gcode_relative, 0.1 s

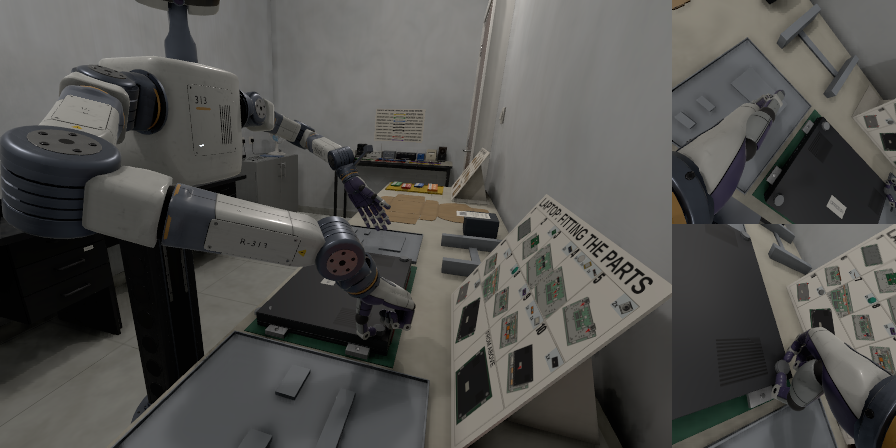R 607 -191 19, 2 2 -100, 63 77 3, 9, tips 18 30 107, 18 63 108, 6 45 69, -10 42 62, -22 41 56. L 465 256 111, 30 -81 -50, -54 -58 61, 30, tips 56 -104 74, 27 -143 97, 4 -154 102, -18 -145 97, -40 -123 85. Base. Camera 688 -690 380, -31 90 -30, 94 33 3

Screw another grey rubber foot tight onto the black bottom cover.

T1 G91 G1 X0.0 Y0.0 Z0.0 A0.0 B0.0 C0.0 S13.6
T1 M100 (thumb) -0.6 -1.6 0.0
